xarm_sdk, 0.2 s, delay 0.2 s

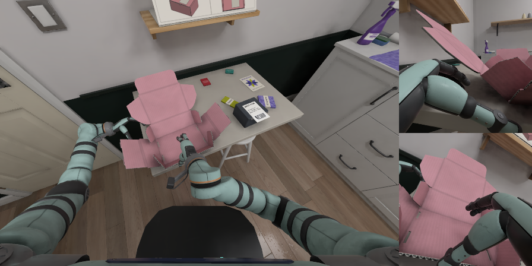R 375 75 857, 28 40 -87, 94 8 34, 81, tips 13 -11 103, 18 89 104, 4 89 105. L 519 284 789, -15 -84 -53, -78 43 -46, 79, tips 42 24 94, 18 -67 105, 3 -68 105. Base. Head 0 47. Camera 159 1 1314, 55 0 -84, 0 -100 0
right.set_servo_cartesian([375.4, 74.9, 857.4, 158.9, -20.5, 102.6])
right.set_gripper_position(850)
right.move_thumb(13.3, -10.6, 103.2)
right.move_index(17.6, 89.5, 104.0)
right.move_middle(3.6, 89.4, 105.2)
left.set_servo_cartesian([519.1, 283.5, 788.9, -138.9, -45.7, -150.8])
left.set_gripper_position(838)
left.move_thumb(41.6, 24.4, 93.5)
left.move_index(17.9, -67.5, 104.9)
left.move_middle(3.3, -67.9, 104.9)
base.move(0.0, 0.0, 0.0)
head.move(0.1, 47.0)

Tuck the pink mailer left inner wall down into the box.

right.set_servo_cartesian([378.0, 76.8, 830.4, 159.0, -20.5, 102.7])
right.move_thumb(13.6, -10.4, 103.3)
right.move_index(17.5, 89.5, 104.5)
right.move_middle(3.6, 89.9, 105.5)
left.set_servo_cartesian([532.6, 242.2, 787.1, -138.9, -45.9, -150.6])
left.set_gripper_position(836)
left.move_thumb(41.6, 24.8, 93.3)
left.move_index(17.3, -68.1, 105.5)
left.move_middle(3.3, -67.8, 104.9)
base.move(0.0, 0.1, 0.0)
head.move(0.3, 47.0)
